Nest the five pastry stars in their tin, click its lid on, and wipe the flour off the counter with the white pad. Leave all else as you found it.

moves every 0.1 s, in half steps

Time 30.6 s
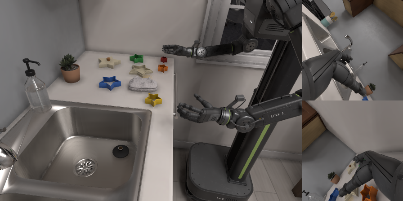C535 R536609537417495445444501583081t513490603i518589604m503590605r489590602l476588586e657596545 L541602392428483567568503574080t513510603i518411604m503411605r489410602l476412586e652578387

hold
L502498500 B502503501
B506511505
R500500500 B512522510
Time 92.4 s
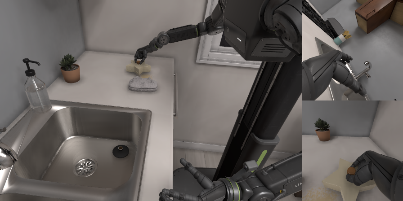C535 R491626525469582452416500554009t513525603i513555605m505538553r492535547l482535543e596569531 L519601316416483552552503585080t513510603i518411604m503411605r489410602l476412586e630578332

R485496518503524501500
R485496518500524500500
R487498517500522500500
R489506513500518500500
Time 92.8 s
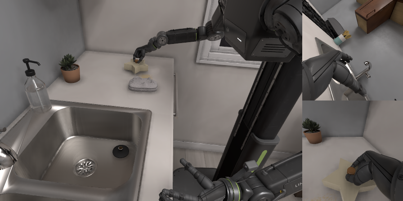C535 R488626528463582457424500566009t514524604i513555605m505538553r492536547l481535543e596575526 L519601316416483552552503586080t513510603i518411604m503411605r489410602l476412586e630578332

R495514508
R498512504
hold
hold
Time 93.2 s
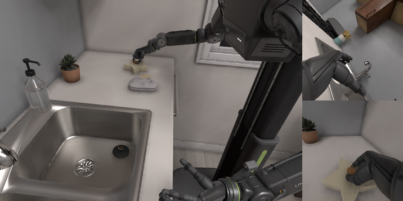C535 R487628529461583459427500568009t514524604i513555605m505538553r492536547l481535543e595577524 L519601316416483552552503585080t513510603i518411604m503411605r489410602l476412586e630578332

hold
R502498499
hold
R502500499t501507499i501493499
Rt500501500i500500501
Rt500499500i500501500
Rt500499499i500501499
Rt500498499i500502499
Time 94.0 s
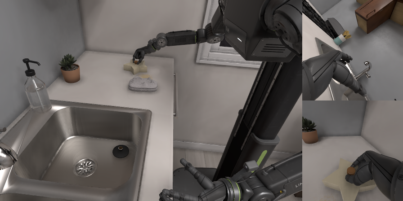C535 R487628529461583459427500568012t514523604i513557605m505538553r492536547l481535543e595577524 L519601315416483552552503585080t513510603i518411604m503411605r489410602l476412586e630578332

Rt500497500i500502500
Rt500493501i500506501m500499503r500499503l500498502
Rm500499506l500499502
Rt499495501m500499506r500498506l501498504
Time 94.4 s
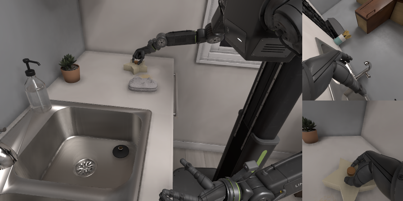C535 R487628529461583459427500568020t514516604i513562606m505537557r492535550l481534545e595577524 L519601315416483552552503585080t513510603i518411604m503411605r489410602l476412586e630578332

Ri499503499m500500505
Ri499501500m500500504r500500503l500500501
Rr500500502l500500501
R500488500t499499500l500500501
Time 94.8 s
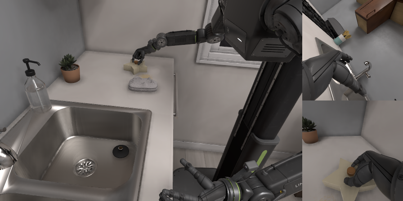C535 R487628529461583459427500568023t513515605i512564606m505536562r492534554l482533547e595577524 L519601315416483552552503585080t513510603i518411604m503411605r489410602l476412586e630578332

R500470500r500500502
R501450495504496502500l500500501
R503436486509486504500l500500501
R506442475516476507500l500500502
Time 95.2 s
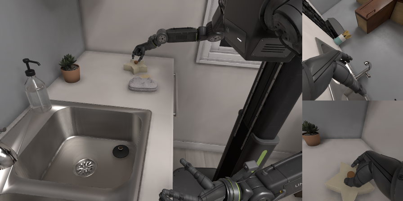C535 R487621528462583460424497565023t512515605i512564606m505536562r492534555l482533549e596576525 L519601315416483552552503585080t513510603i518411604m503411605r489410602l476412586e630578332

R508458467520466509500
R509476462522460510500
R508488460523458512500
R508494460525456511500
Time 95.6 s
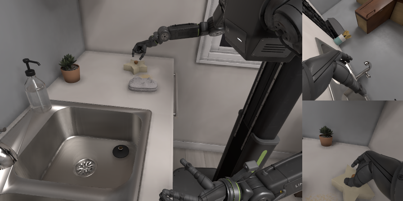C535 R489617523465586463413486547023t512515605i512564606m505536562r492534555l482533550e598570530 L519601315416483552552503585080t513510603i518411604m503411605r489410602l476412586e630578332

R510498459525456511500
R510498459526456512500
R510498459526456512500
R512498458526456512500
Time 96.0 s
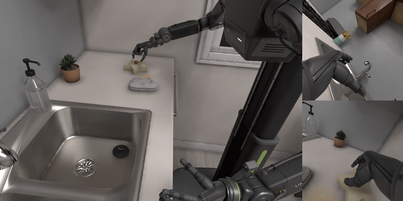C535 R490617517468589467407476526023t512515605i512564606m505536562r492534555l482533550e597563535 L519601315416483552552503585080t513510603i518411604m503411605r489410602l476412586e630578332

R512498458525456511500
R512498458525456511500
R510498459525458511500
R511500461525458511500
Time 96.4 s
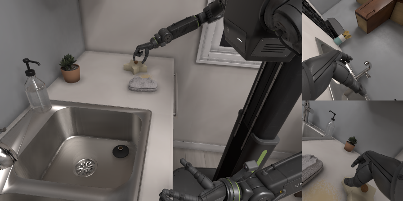C535 R492617511470591473405468499023t512515605i512564606m505536562r492534555l482533550e593555540 L519601315416483552552503585080t513510603i518411604m503411605r489410602l476412586e630578332

R510498459525456511500
R512498458525456511500
R512498458525456511500
R513498459525456511500
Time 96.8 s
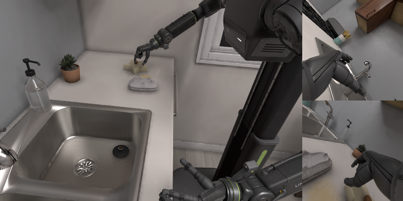C535 R493617504470593480412465469023t512515605i512564606m505536562r492534555l482533550e587548543 L519601315416483551552503586080t513510603i518411604m503411605r489410602l476412586e630578332

R513498459526456512500
R513498459528456511500
R513498459527458509500
R515498458527458509500
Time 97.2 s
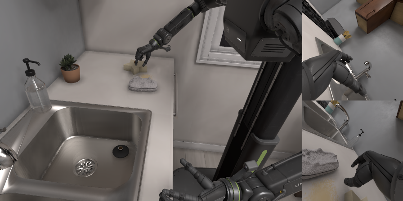C535 R494617498468594486424466445023t512515605i512564606m505536562r492534555l482533550e580541544 L519601315416483551552503586080t513510603i518411604m503411605r489410602l476412586e630578332

R516498460525458511500
R516498457525456511500
R515500458525456511500
R515500458527456509500
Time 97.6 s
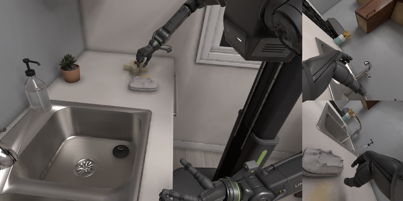C535 R496617491465593491441471424023t512515605i512564606m505536562r492534555l482533550e573536544 L519601315416483551552503586080t513510603i518411604m503411605r489410602l476412586e630578332

R515500458527456509500
R515500458528456511500
R515500458528456511500
R513500459528456511500
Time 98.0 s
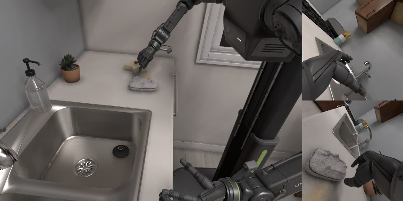C535 R498617485460592496463481409023t512515605i512564606m505536562r492534555l482533550e566532543 L519601315416483551552503586080t513510603i518411604m503411605r489410602l476412586e630578332

R513500459527458509500
R512502462527458509500
R514506461525458511500
R512512465522462510500
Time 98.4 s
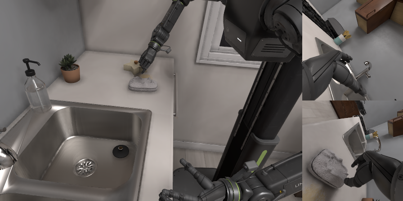C535 R499617480456590500483491402023t512515605i512564606m505536562r492534555l482533550e558527541 L519601315416483551552503586080t513510603i518411604m503411605r489410602l476412586e630578332

R509520473519470507500
R507522481512480504500
R505516490
R504508495503494501500
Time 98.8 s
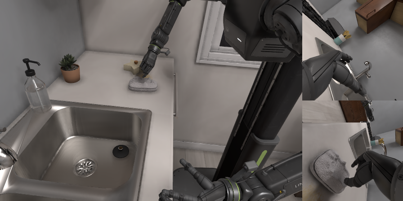C535 R500620476453588501497499400023t512515605i512564606m505536562r492534555l482533550e552527538 L519601315416483551552503586080t513510603i518411604m503411605r489410602l476412586e630578332

hold
hold
hold
Ri500501500
Rt500495500i500508499m500501504r500499501
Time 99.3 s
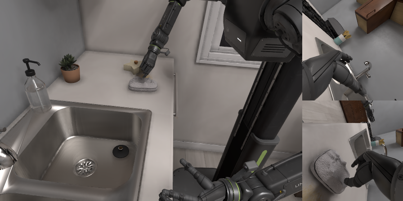C535 R500621476453588501498500400024t512514605i512564606m505536562r492534555l482533550e552527538 L519601315416483552552503585080t513510603i518411604m503411605r489410602l476412586e630578332

Rt500480500i501520498m499510521r499501513l501499505
Rt500465493i504535490m498539534r497521536l500504524
Rt499464488i505534488m498566525r496553539l495533537
Rt499474486i502522490m499564507r497574517l490566520
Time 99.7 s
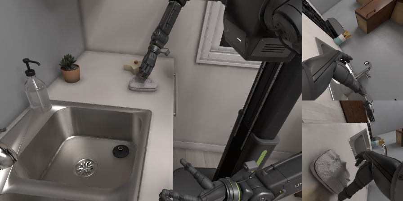C535 R500621476453588501498500400081t512478598i516601596m503585599r488566597l481549584e552527538 L519601315416483552552503585080t513510603i518411604m503411605r489410602l476412586e630578332

Rt500486489i502513491r500558497l493564498
Rt501494494l496539485
Rr501509494l500513489
R502502499t501502502i501497503m500497503r501497503l502499501
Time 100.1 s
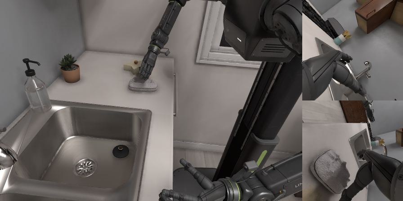C535 R500621476453588500498500400081t513469590i517610589m503610591r489610588l475602573e552527538 L519601315416483552552503585080t513510603i518411604m503411605r489410602l476412586e630578332

R502518499t500504504m500495504l502497503
R503538498t500504504i500496504m500494504r500495504l501498502
R503556498500502500500t500504503i500495504m500494504r500495503l500499501
R503566501i500495504
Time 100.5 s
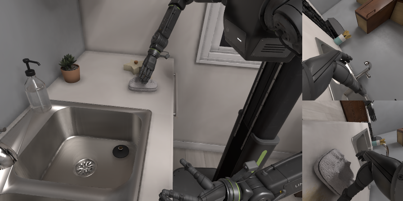C535 R500627476454589501498500400081t513474594i518604595m503603597r490604593l476599576e551531537 L519601315416483552552503585080t513510603i518411604m503411605r489410602l476412586e630578332

R503566501
R503558501501500502500t500502501i500499500m500501500r500499501
R504540500t500502501i500497501m500499501
Rt500501500i500500499m501500500
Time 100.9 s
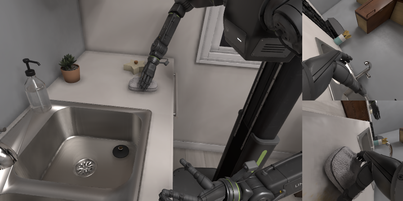C535 R500635476453588501497500400081t513477596i518600597m503602598r490602595l476599577e552540536 L519601315416483552552503585080t513510603i518411604m503411605r489410602l476412586e630578332

Rt500501501i500499501m500498501
Ri500501500m500500499
Rm500501500
Rm500501500
Rt500505503i500495504m500495504r500495504l501496504
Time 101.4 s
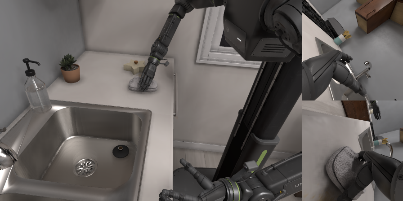C535 R501636476453588501498500400081t513477596i518601597m503602598r490602595l476599577e552541536 L519601315416483552552503585080t513510603i518411604m503411605r489410602l476412586e630578332

Rt500511507i500489507m500488507r500489507l501491507
Rt500512506i500487507m500487506r500488507l500490508
Ri500485505m500487504r500487504l500490507
Rt500509503i500486503m500488502r500487501l500491506
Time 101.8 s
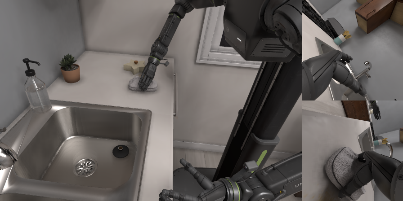C535 R501636476453588501498500400081t513487602i518587605m504587605r490587602l476587586e552541536 L519601315416483552552503585080t513510603i518411604m503411605r489410602l476412586e630578332

Rt500512502i500490501m500494500r500489500l501492505
Rt500504501i500493500m500495500r500495500l500497501
Rt500498499i500499500m500495500r500498500l500497502
Rt500506502i500497501m500499500r500497500l500497501
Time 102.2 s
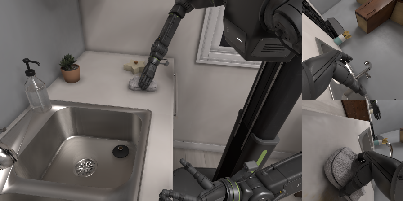C535 R500636476453588501498500400081t513488602i518583604m504582605r490580602l477580590e552541536 L519601315416483552552503585080t513510603i518411604m503411605r489410602l476412586e630578332

Rt500521503i500490501m500496500r500495500l500497501
Rt500536502i500482501m500493500
Rt501543499i500479500m500490500
R500502500t502537497i500481500m500490500r500496500l500498501
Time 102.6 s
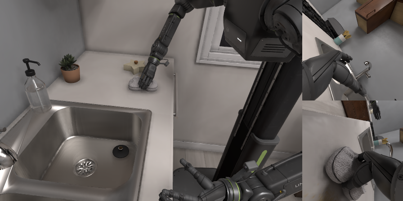C535 R501636476453588501498500400059t513505605i518576605m504578605r490578602l477577591e552541536 L519601315416483552552503585080t513510603i518411604m503411605r489410602l476412586e630578332

R500506500t502526497r500494500l500496501
R500508500t501515497i500488499r500491500l500494501
Rt500511497i500488499m500492499r500488500l500491500
Rt500507498i500491499m500494499
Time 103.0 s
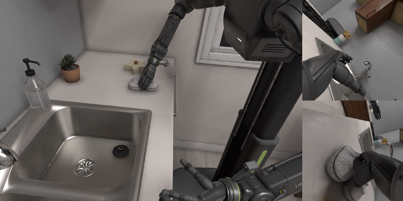C535 R500637476453588501498500400050t513509605i517571605m504573605r490572602l477568592e552542535 L519601315416483551552503585080t513510603i518411604m503411605r489410602l476412586e630578332

Rt500506499i500493500m500496500r500499500
Rt500506500i500495500r500499500
Rt500506500m500498500
Rt500506500i500495500m500498500r500499500
